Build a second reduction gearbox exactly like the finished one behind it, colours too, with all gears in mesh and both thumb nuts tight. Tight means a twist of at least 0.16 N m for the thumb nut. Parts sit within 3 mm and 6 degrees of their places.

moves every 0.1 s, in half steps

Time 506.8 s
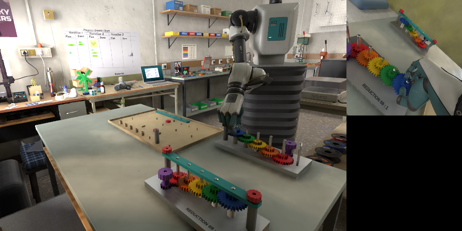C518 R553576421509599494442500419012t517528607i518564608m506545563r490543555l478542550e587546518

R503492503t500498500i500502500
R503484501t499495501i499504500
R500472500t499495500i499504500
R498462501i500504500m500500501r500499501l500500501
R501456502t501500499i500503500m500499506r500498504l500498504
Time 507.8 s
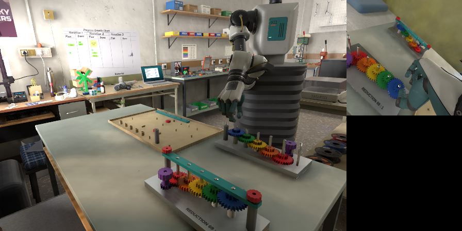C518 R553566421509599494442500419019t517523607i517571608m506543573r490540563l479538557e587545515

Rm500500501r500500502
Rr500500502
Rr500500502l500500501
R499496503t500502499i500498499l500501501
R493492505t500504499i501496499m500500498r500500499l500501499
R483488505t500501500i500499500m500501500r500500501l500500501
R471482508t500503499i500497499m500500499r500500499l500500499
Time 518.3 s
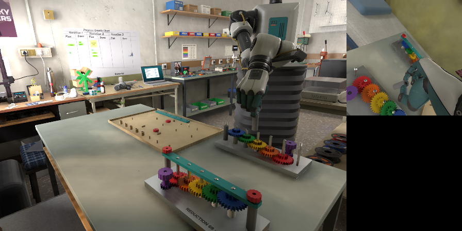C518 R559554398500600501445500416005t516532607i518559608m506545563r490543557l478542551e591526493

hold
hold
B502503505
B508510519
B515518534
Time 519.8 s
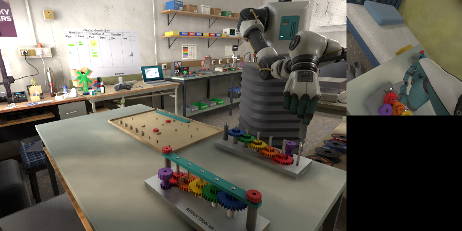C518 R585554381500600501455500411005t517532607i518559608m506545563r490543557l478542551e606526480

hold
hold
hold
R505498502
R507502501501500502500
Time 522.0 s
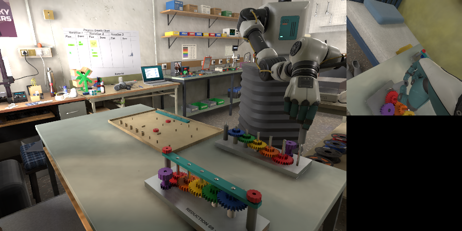C518 R586558382498600501455500411005t517532607i518559608m506545563r490543557l478542551e607527481

R502508504
R502508504
R502508504
R501508502
R503508501
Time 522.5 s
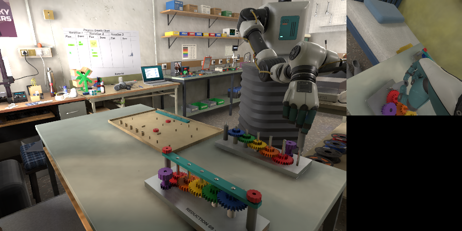C518 R585561382498600501455500411005t517532607i518559608m506545563r490543557l478542551e607528482

R502508499
R503508501
R501508502
R502508504
R501508502
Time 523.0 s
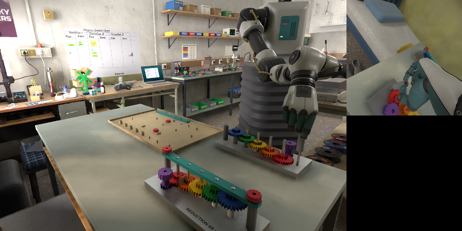C518 R585565382498600501455500411005t517532607i518559608m506545563r490543557l478542551e607529482

R501508502
R503510501
R503510503
R503510503
R503508503
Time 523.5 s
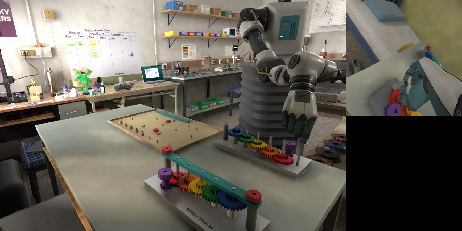C518 R586568382498600501455500411005t517532607i518559608m506545563r490543557l478542551e606529483

R503508501
R503508501
R503506501
R501506502
R501508502
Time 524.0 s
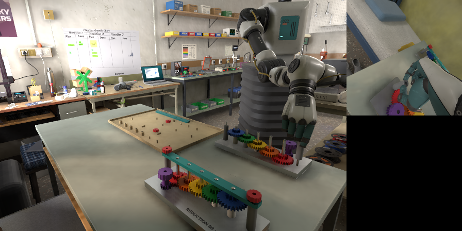C518 R586571382498600501455500411005t517532607i518559608m506545563r490543557l478542551e606529483

R501510502
R503510501
R503508501
R503508501
R503506501
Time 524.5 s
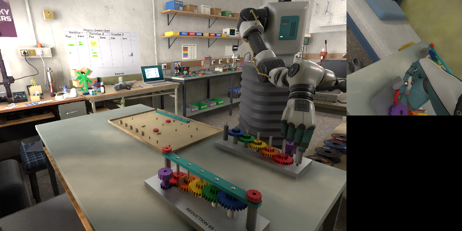C518 R586574382498600501455500411005t517532607i518559608m506545563r490543557l478542551e606530483

R503504501
R503502501
R503502501
R502502504
R502502504
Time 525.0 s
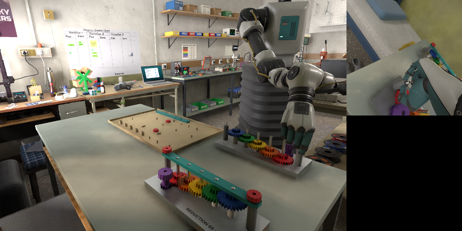C518 R586576382498600501455499411005t517532607i518559608m506545563r490543557l478542551e606530483

R502502504
R501500502
R501500502
R503500501
hold
R503496501
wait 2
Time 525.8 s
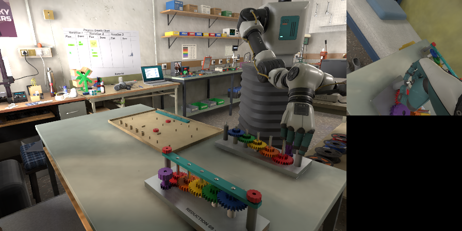C518 R586576382498600501455500411005t517532607i518559608m506545563r490543557l478542551e606530483

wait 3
Ri501496498
R502498504t500501499i500498499
Rt500499500i500501500
R502496504t500496501i500503500
Rt500494501i500505500
Rt500491501i499510500m500499504r500499504l500499503
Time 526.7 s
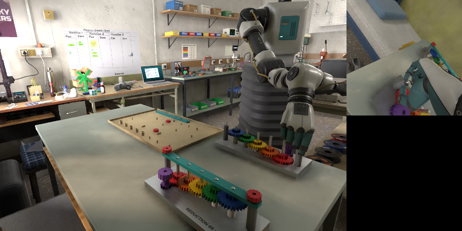C518 R586576382498600501455500411010t517528607i518562608m506545563r490543557l478542551e606530484

R501496502t500495500i499508500m500500506
Rt500498499m500500506r500499503l501498506
Rt500501499m500500506r500498504
R499496503m500499505r500498504l500500503
R497494503l500500502
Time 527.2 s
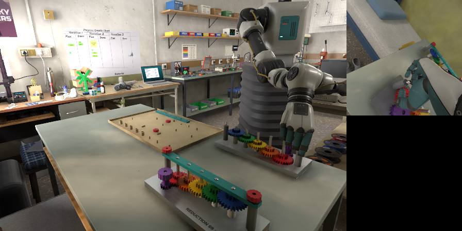C518 R585576382498600501455500411018t517524607i517570608m506544572r490540563l479539558e606530484

R500486504r500500502
R503478503r500500502
R503468501l500500501
R502460499
R502452499
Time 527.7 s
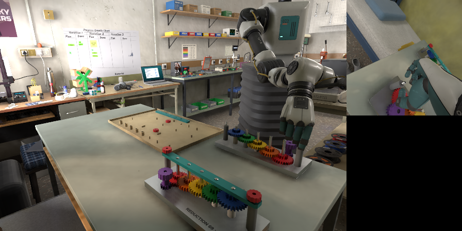C518 R585571382498600501455499411018t517524606i517570608m506543574r490540566l478539559e606530483

R504450500
R503462503
R503482503
hold
hold
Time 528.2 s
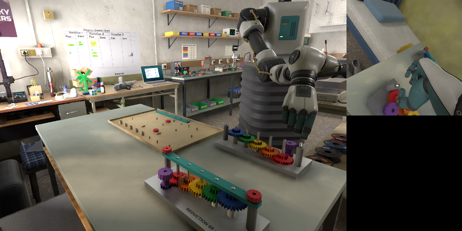C518 R585564382498600501455500411018t517524606i517570608m506543574r490540566l478539559e607529482

hold
R500492504t498490502i498510502
R496484506t499486511i498518515
R492472512t499483516i499515516
R488464518t501488514i500507511
R477466533500496500500i500503504
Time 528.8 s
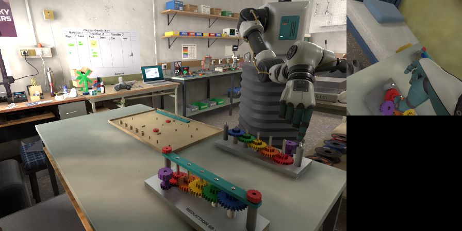C518 R584560384498600500455499411044t516506622i515588624m506543574r490540566l478539559e606530483

R463474548500492500500
R446482559500488500500t499499501
R439490562502488499500t498499500
R435494562501486497500
R434496560501486497500
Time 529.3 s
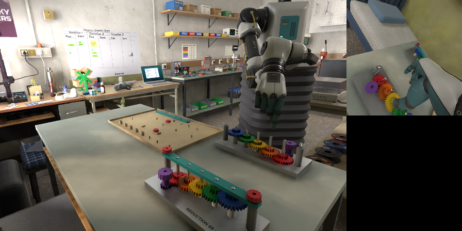C518 R570557398498600500464500407048t515504624i515590626m506543574r490540566l478539559e595538492

R437496558500486500500
R444498558500486500500
R445502560499486498500
R441502561501486497500
R440500559501488497500
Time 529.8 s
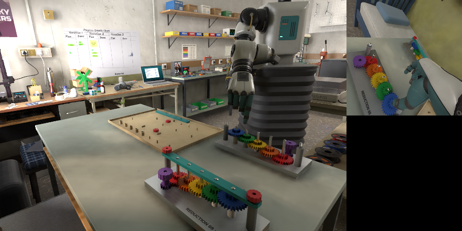C518 R554557413499600500476500403048t515503624i515590626m506543574r490540566l478539559e574544507

R438496560500488500500
R441496557500488500500
R448496552499488498500
R456498546501490497500
R468498537
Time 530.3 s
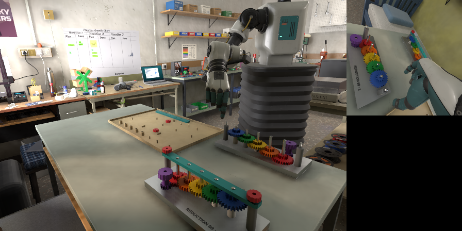C518 R540557427500600500486500401048t515503624i515590626m506543574r490540566l478539559e549537525

R479498524500498500500
R490498513
R498498505
hold
hold
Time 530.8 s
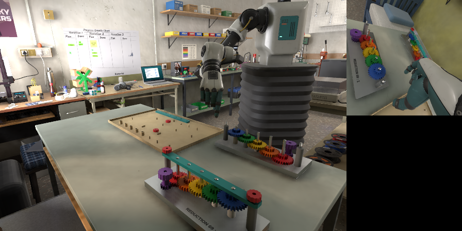C518 R537558430500600500487500401048t515503624i515590626m506543574r490540566l478539559e542533531

hold
hold
hold
R502498499
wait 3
B500500497
B500500488
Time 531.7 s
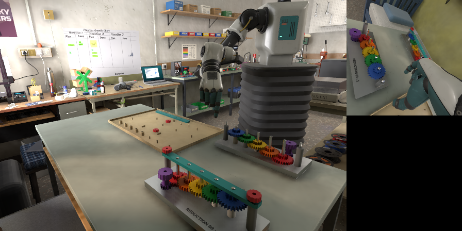C518 R536558431500600500486500401048t515503624i515590626m506543574r490540566l478539559e542534531

B500500474
B500500460
B500500449
B500500439
B500500431
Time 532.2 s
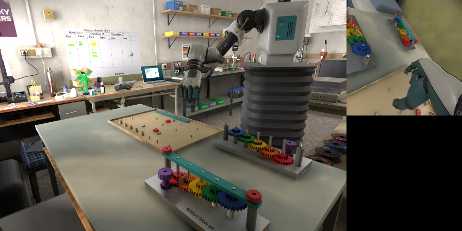C518 R517558451500600500469500405048t515503624i515590626m506543574r490540566l478539559e541534546

B500500426
B500500423
B500500423
B500500426
B500500433
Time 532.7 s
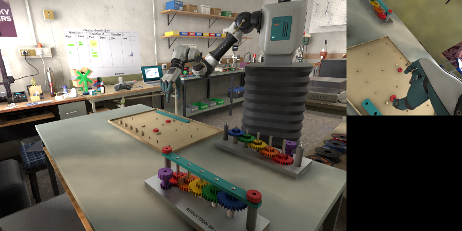C518 R497558489500600500444500417048t515503624i515590626m506543574r490540566l478539559e546534574

B500500443
B500500451
B500500464
B500500478
hold
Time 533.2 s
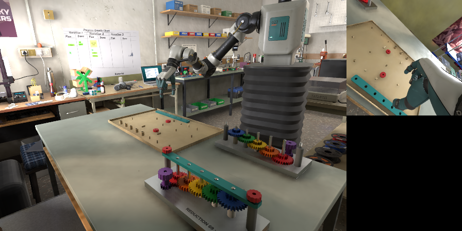C518 R491558509500600500433500425048t515503624i515590626m506543574r490540566l478539559e552534589

hold
hold
hold
hold
hold
R503502501
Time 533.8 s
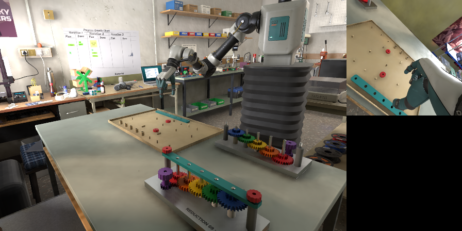C518 R491558509500600500434500425048t515503624i515590626m506543574r490540566l478539559e552534589

R503508501
R501520502
R499532503
R500544506
R501550508
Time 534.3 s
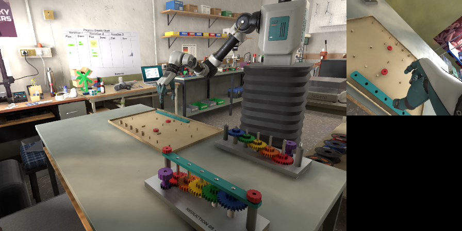C518 R491566510500600500434500425048t515503624i515590626m506543574r490540566l478539559e555536589

R501554508500502500500
R500554506
R502546504
R500536500
R501524497
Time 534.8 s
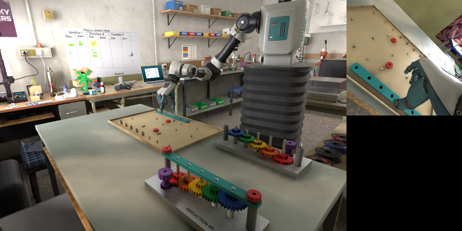C518 R490579511501600500433501426048t515503624i515590626m506543574r490540566l478539559e560540588

R501514497
hold
hold
hold
R502500499
R503504501
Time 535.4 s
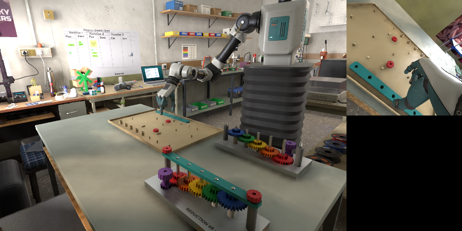C518 R490580511500600500433500426048t515503624i515590626m506543574r490540566l478539559e561540587

R501508502
R501508502
R500508500
R503508501
R501508502
